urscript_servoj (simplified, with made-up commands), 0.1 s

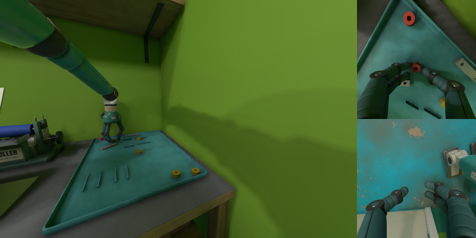R joints -1 34 -76 53 -31 -18 37, -83 -336 347, 0 0 -100, 34 94 0, 33, tips 0 -26 146, 12 24 147, -12 24 147. L joints 79 96 -112 53 -44 59 -21, 344 732 822, 0 0 -100, 95 33 0, 25, tips 0 22 145, 12 -21 147, -12 -20 146. Torso joints 449. Base. Head 46 11. Camera 170 67 1046, 68 70 -19, 72 -70 0
right: servoj([-0.0211, 0.5920, -1.3211, 0.9225, -0.5353, -0.3225, 0.6458])
right: rq_move(189)
right: set_thumb([0.000, -0.026, 0.146])
right: set_index([0.012, 0.024, 0.147])
right: set_middle([-0.012, 0.024, 0.147])
left: servoj([1.3778, 1.6764, -1.9580, 0.9321, -0.7690, 1.0335, -0.3735])
left: rq_move(205)
left: set_thumb([0.000, 0.022, 0.145])
left: set_index([0.012, -0.021, 0.147])
left: set_middle([-0.012, -0.020, 0.146])
set_torso([0.449])
set_base([0.000, 0.000, 0.0000])
set_head([0.8012, 0.1921])

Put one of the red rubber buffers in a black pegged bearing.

right: rq_move(188)
left: servoj([1.3790, 1.6772, -1.9581, 0.9333, -0.7706, 1.0331, -0.3727])
left: rq_move(207)
left: set_thumb([0.000, 0.020, 0.145])
left: set_index([0.012, -0.018, 0.147])
left: set_middle([-0.012, -0.019, 0.147])
set_head([0.8012, 0.1907])
